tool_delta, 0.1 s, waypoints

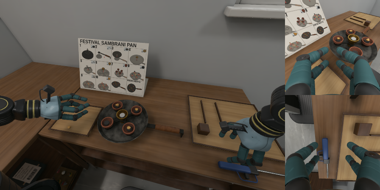R 301 389 143, 0 100 0, 17 0 99, 66, tips 19 -41 132, 19 41 131, -19 41 131, -19 -41 131. L -242 359 296, 74 47 48, 54 1 -84, 17, tips 19 17 131, 19 -17 131, -19 -17 131, -19 17 131. Base. Head 12 45. Camera 494, 0 71 71, 100 0 0

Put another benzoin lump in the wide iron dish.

R500500500500500501501t500500500i500500500m500501500r500499500 L451477454524498487499t500500500i500501500m500501500r500500500 B500500500 E502500
